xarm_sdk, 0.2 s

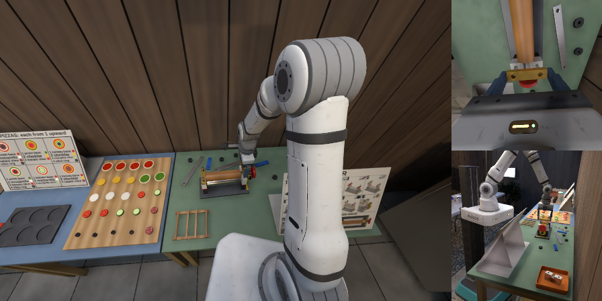R 463 176 161, 0 0 -100, 95 32 0, 84. Base. Camera 0 166 810, 64 13 -76, 20 -98 0
arm.set_servo_cartesian([463.3, 175.7, 161.5, 179.9, 0.1, 108.5])
arm.set_gripper_position(647)
base.move(0.0, 0.0, 0.0)

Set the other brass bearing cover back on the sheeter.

arm.set_servo_cartesian([462.8, 175.6, 156.2, 179.9, 0.1, 108.5])
arm.set_gripper_position(571)
base.move(0.1, 0.0, 0.0)
